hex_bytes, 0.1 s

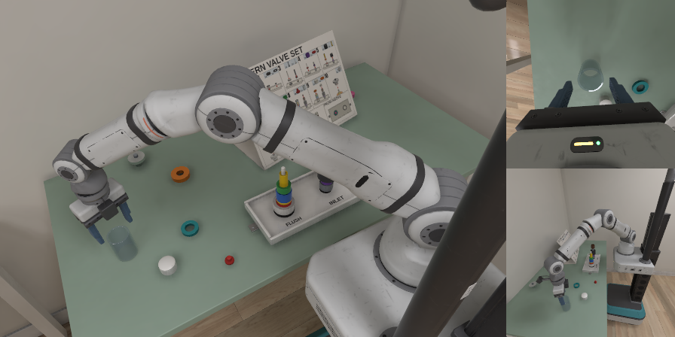R -386 720 545, 0 100 0, 66 0 75, 70. Base. Camera 1627, -5 70 71, 100 7 0

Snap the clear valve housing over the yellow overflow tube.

8008008008008008005C1800800800
